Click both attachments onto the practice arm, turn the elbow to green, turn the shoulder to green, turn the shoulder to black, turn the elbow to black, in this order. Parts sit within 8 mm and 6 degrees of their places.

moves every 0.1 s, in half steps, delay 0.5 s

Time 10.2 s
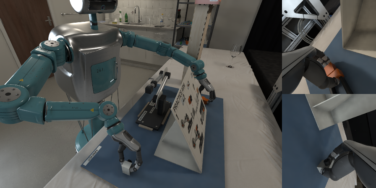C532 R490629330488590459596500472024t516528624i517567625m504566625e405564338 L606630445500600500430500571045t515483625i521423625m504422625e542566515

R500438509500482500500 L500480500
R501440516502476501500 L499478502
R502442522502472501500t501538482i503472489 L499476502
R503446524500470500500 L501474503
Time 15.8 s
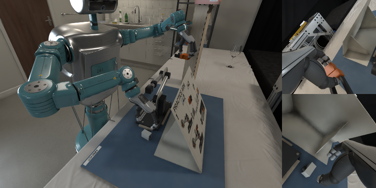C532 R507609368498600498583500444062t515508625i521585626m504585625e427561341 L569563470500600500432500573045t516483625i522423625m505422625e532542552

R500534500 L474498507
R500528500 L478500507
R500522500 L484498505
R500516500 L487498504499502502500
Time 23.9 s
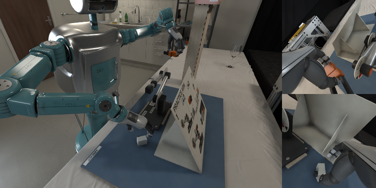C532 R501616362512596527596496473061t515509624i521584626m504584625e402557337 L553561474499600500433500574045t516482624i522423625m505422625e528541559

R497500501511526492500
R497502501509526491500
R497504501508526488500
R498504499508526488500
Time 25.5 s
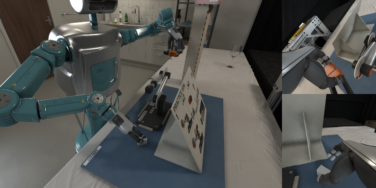C532 R499617361557577528547498412061t515509624i521585626m504584625e394570340 L553561474499600500433500574045t516482624i522423625m505422625e527541559

R504534502500502500500
R504524502
R502512501
R500504500
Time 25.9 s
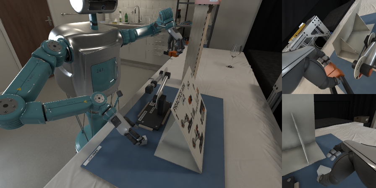C532 R499620362567571522531500405061t515509624i521585626m504584625e396575341 L553561474499600500433500574045t516482624i522423625m505422625e527541559

hold
hold
R500504500
R500506500
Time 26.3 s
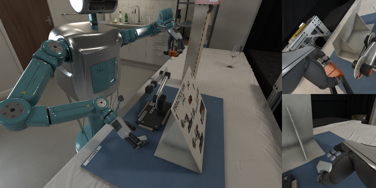C532 R500626362568570520528500404061t515509624i521585626m504584625e397580343 L553561474499600500433500574045t516482624i522423625m505422625e527541559

R502508501
R503510499
R501510498
R499510497
R500510500
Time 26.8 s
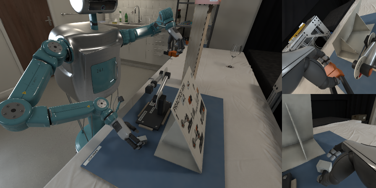C532 R500627362568570520529500404061t515509624i521585626m504584625e397580343 L552561474499600500433500574045t516482624i522423625m505422625e527541559

R500508500
R500504500
hold
Rt500504500i500498500m500497500
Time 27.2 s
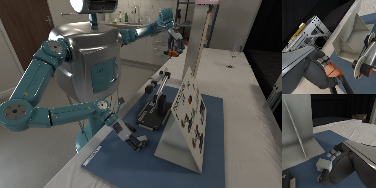C532 R500629362568570520529500404061t515509624i521585626m504584625e397581344 L553561474499600500433500574045t516482624i522423625m505422625e527541559

Rt500510500i500493500m500491500
Rt500513500i500489500m500488500
Rt500512500i500489500m500488500
Rt500510500i500487500m500487500
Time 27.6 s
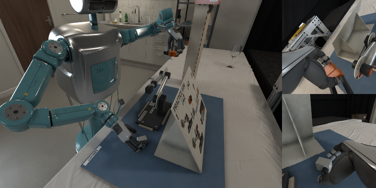C532 R500630362568570520529500404061t515509624i521585626m504584625e397581344 L552561474499600500433500574045t516482624i522423625m505422625e527541559

Rt500509500i500487500m500492500
Rt500497500i500493499m501500499
Rt500506498i500496498m501498498
Rt501515496i500493497m500496498
Rt502522495i499491497m500493498
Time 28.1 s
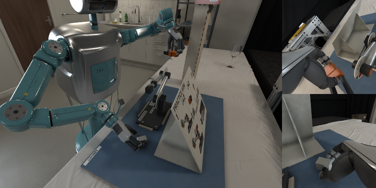C532 R500630362568570520529500404038t515520624i521575626m504573626e397582344 L552561474499600500433500574045t516482624i522423625m505422625e527541559

Rt502520495i499490497
Ri499489497m500492498
hold
hold
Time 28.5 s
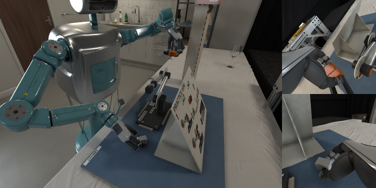C532 R500630362568570520529500404034t515520625i521567626m504569625e397581344 L553561474499600500433500574045t516482624i522423625m505422625e527541559

R500498500
R500494500
R501490498
R499488497e501488494
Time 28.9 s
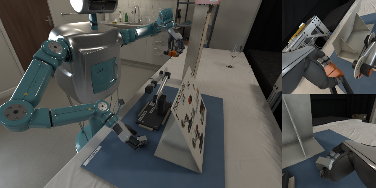C532 R500630362568571520529500404031t515523624i521568625m504569625e397582344 L553561474499600500433500574045t516482624i522423625m505422625e527541559

R498488499
R500488500
R500488500
R500488500
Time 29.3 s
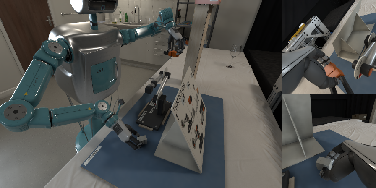C532 R500630362568570520529500404031t516523624i521568625m504568625e397581344 L553561474499600500433500574045t516482624i522423625m505422625e527541559

R499486502
R500486500
R500490500t500518495
hold
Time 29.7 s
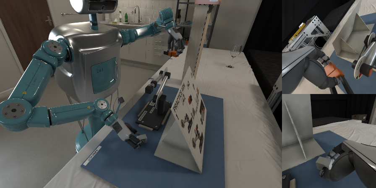C532 R500627361568570520529500404031t516523624i521568625m504568625e397579343 L552561474499600500433500574045t516482624i522423625m505422625e528541559

R500498500
hold
hold
hold
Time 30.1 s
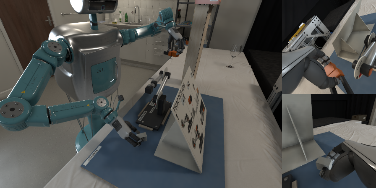C532 R500625362568570520529500404031t516523624i521568625m504568625e397578343 L552561474499600500433500574045t516482624i522423625m505422625e528541559

R500496500499498502500
R500490500497496501500
R500484500495494502500
R500478500494490503500
R503472499491488504500
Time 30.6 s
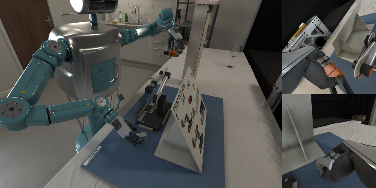C532 R500624362568570520529500404031t515523624i521568625m504568625e397578342 L552561474499600500433500574045t516482624i522423625m505422625e528541559

R503464499488486505500
R503460499487482507500
R503456499486480506500
R500456500486480506500
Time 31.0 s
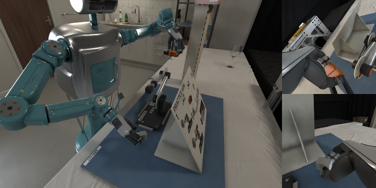C532 R500622362566572521532498405031t515523624i521568625m504568625e397577342 L552561474499600500433500574045t516482624i522423625m505422625e528541559

R500456500486480506500e496466491
R502456501485478508500e498464490
R502458501485478508500e499466493
R504460502485478508500
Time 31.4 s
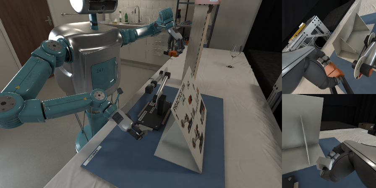C532 R500614361561576522543492410031t515523624i521568625m504568625e396572340 L553561474499600500433500574045t516482624i522423625m505422625e528541559

R504462505485478508500t501518496m501492497
R503464506483478507500
R504464509483476507500
R504462509483476507500 Lt503459484i498530491
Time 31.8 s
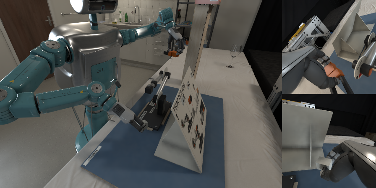C532 R500605362553582522557485419031t515523624i521568625m504568625e395566338 L553561474499600500433500574045t516482624i522423625m505422625e528541559

R504464509485478508500
R504464513484478510500
R503466515482478509500
R505466516483478507500
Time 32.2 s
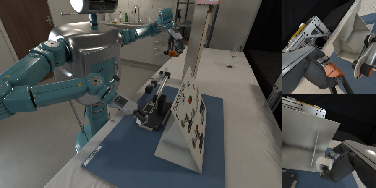C532 R501597363545587519570479432031t515522624i521568625m504568625e395560337 L553561474499600500433500574045t516482624i522423625m505422625e528541559

R506468514485478508500
R506468514485476508500
R506472519483476507500
R506474519483478507500
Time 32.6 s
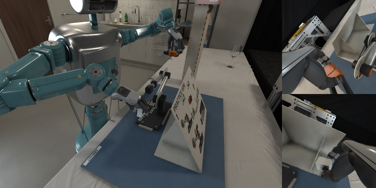C532 R501590365537592515582476447031t515522624i521568625m504568625e397556336 L552561474499600500433500574045t516482624i521423625m505422625e528541559

R506476519482478509500e525474499
R506478519484478510500
R506480519485478508500
R505482521483478502500
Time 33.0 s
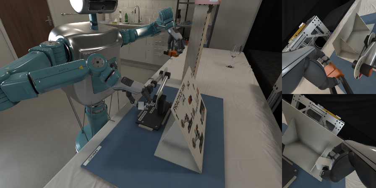C532 R502583368529595509590475465031t515522624i521568625m504568625e401551336 L553561474499600500433500574045t516482624i521423625m505422625e528541559

R502484522482478500500
R504488522483478498500
R506488523482476495500
R504488527482476495500
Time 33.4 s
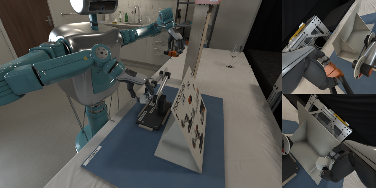C532 R503579372523597501596478483031t515522624i521568625m504568625e406547336 L553561474499600500433500574045t516482624i521423625m505422625e528541559

R505488530483478494500
R505488530483478494500
R504488531482478495500
R506488532482478495500
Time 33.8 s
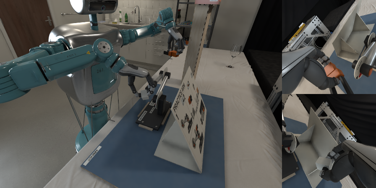C532 R504576376523597492597477502031t515522624i521568625m504568625e410544336 L553561474499600500433500574045t516482624i521423625m505422625e528541559

R506488532484478496500
R504488536484476496500e518484505
R502490535482476495500e517482506
R503492538483478494500
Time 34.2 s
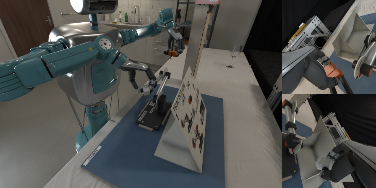C532 R505573382530594484594474522031t515522624i521568625m504568625e412543337 L553561474499600500433500574045t516482624i521423625m505422625e528541559

R503494538483478494500
R505498539482478495500
R508498538482478495500
R507498539482476495500
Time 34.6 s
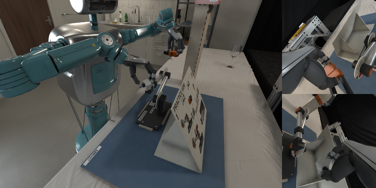C532 R506570389536591478588475541031t515522624i521568625m504568625e417541338 L553561474499600500433500574045t516482624i521423625m505422625e528541559

R507498539484476496500
R508500540485478494500i500490498m500491497 Lt503459485
R509502543485480494500
R509504548485480494500
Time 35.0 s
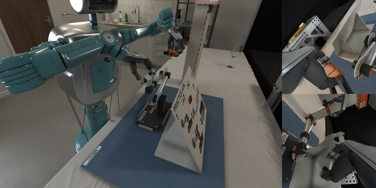C532 R508569397543586472579478557031t515522624i521568625m504568625e421539339 L553561474499600500433500574045t516482624i521423625m505422625e527541559

R512504551484480496500
R514506555484482496500e550486526
R516508556487482495500e550486530
R515510553487480495500
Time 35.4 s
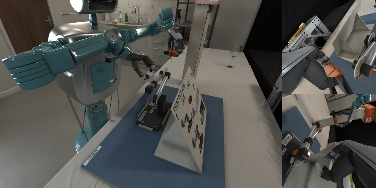C532 R510569405551580470568484572031t515522624i521568625m504568625e428537341 L552561474499600500433500574045t515482624i521423625m505422625e527541559

R516510547487480495500
R514512539487482495500
R510514528488486496500
R508522520494492499500
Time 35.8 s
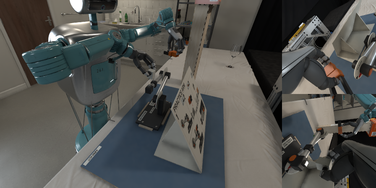C532 R513570416558575469556491582031t515522624i521568626m504568625e437535346 L552561474499600500433500574045t515482624i521423625m505422625e527541559

R506528514498496499500
R504528509
R502520505
R501510503
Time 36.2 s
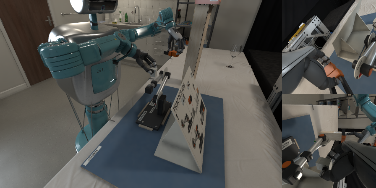C532 R516572425564570470545498590031t515522624i521568626m504568625e446534351 L553561474499600500433500574045t515482624i521423625m505422625e528541559

hold
hold
hold
hold
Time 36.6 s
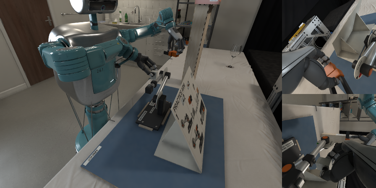C532 R517577428566569470542499591031t515522624i521568626m504568625e449537353 L553561474499600500433500574045t515482624i521423625m505422625e528541559

hold
R500502500499500502500
hold
R500502500
R500502500
R500504500
R500504500
R500504500
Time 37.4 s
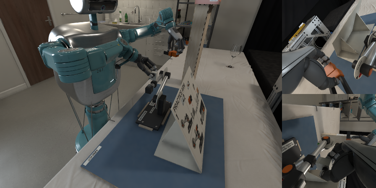C532 R517578428565569470542500591031t515522624i521568626m504568625e450538354 L552561474499600500433500574045t515482624i521423625m505422625e528541559

R500504500499500502500
R500504500
R500504500
R500506500
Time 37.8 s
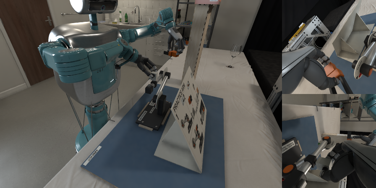C532 R517579428565570470542500591031t515522624i521568626m504568625e450539354 L553561474499600500433500574045t515482624i521423625m505422625e528541559

R500506500
hold
R500502500
hold
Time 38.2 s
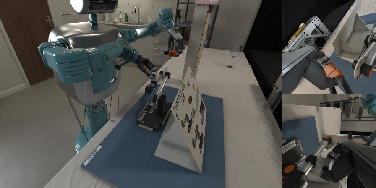C532 R517580428565570470542501591031t515522624i521568626m504568625e450539354 L553561474499600500433500574045t515482624i521423625m505422625e528541559

hold
hold
hold
R500502500
hold
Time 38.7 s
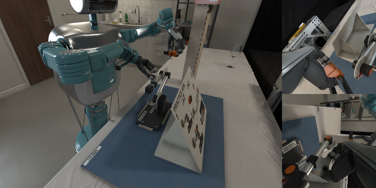C532 R517581428565570470542501591031t515522624i521568626m504568625e450540354 L552561474499600500433500574045t515482624i521423625m505422625e528541559

R500502500
R500502500
R500504500
R500504500t502518496m501491496
R500504500
R500504500
R500506500
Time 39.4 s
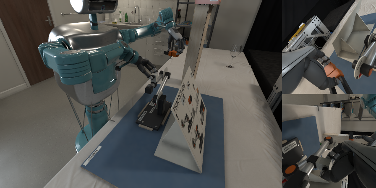C532 R517581428565570470542501591031t515522624i521568626m504568625e450540354 L553561474499600500433500574045t515482624i521423625m505422625e528541559

hold
hold
hold
R498506499
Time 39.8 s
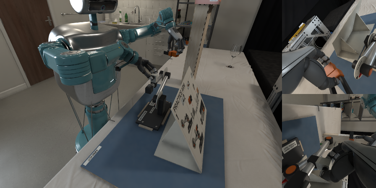C532 R518582428565570470542500591031t515522624i521568626m504568625e450541354 L552561474499600500433500574045t515482624i521423625m505422625e528541559

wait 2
R500508500
hold
R499508497
hold
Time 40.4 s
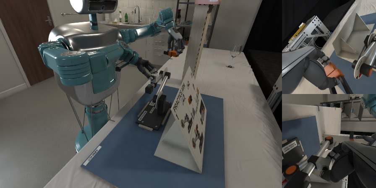C532 R518582428565570470542500591031t515522624i521568626m504568625e450541354 L552561474499600500433500574045t515482624i521423625m505422625e528541559

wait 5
R500506500
R500504500
hold
R498502499
R498500499
hold
R498498499
hold
R498496499
hold
R498496499
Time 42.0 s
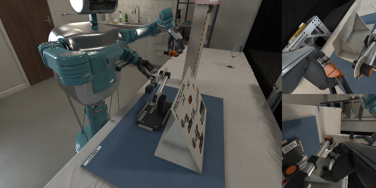C532 R518582428565570470542500591031t515522624i521568626m504568625e450541354 L553561474499600500433500574045t515482624i521423625m505422625e528541559

R498494499
hold
R498496499501500498500
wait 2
R498498499t501514497i500492498m500493497
R498500499t500505499i500497499m500498499 Lt505459485
Rt500499500i500501500m500501500
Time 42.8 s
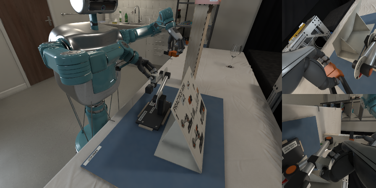C532 R518582428564570470542501591031t516522624i521568626m505568625e450540354 L553561474499600500433500574045t515482624i521423625m505422625e528541559

Ri500501500m500501500
Rt500498500i500501500m500501500
Rt500498500i500502500m500502500
Rt500494500i500507500m500506500
Rt500491500i500512499m500511500
Rt500493500i500509499m500509500
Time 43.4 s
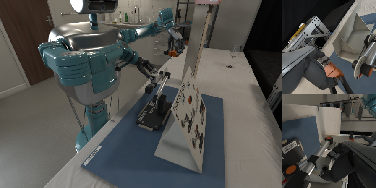C532 R517582428565570470542500591034t516521624i521570626m505570625e450541354 L553561474499600500433500574045t516482624i521423625m505422625e528541559

hold
Ri500501500
hold
R496496503
R493490505
